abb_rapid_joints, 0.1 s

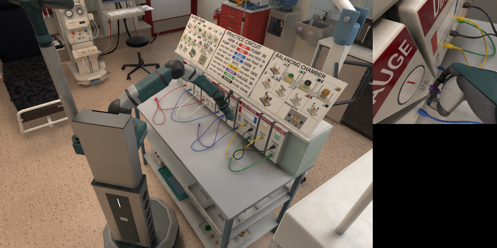R joints 53 56 81 19 98, 498 -532 981, 72 3 -69, -54 -59 -59, 1, tips 18 35 106, 18 57 108, 6 45 62. Torso joints 771. Base. Camera -825 -526 1978, 75 16 -64, 21 -98 0
MoveAbsJ [53.2,55.6,80.7,19.1,98.1], vmax, fine, tool0;
g_MoveTo 1.2;
Set_thumb [17.5,34.8,105.8];
Set_index [18.5,56.5,107.8];
Set_middle [6.4,45.4,62.5];
Set_torso [771.5];
Set_base [0.0,0.0,0.0];

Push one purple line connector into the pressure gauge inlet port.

MoveAbsJ [53.0,55.3,80.4,19.5,98.2], vmax, fine, tool0;
g_MoveTo 0.4;
Set_thumb [20.6,52.6,95.9];
Set_index [22.8,38.6,94.9];
Set_middle [6.4,45.4,62.6];
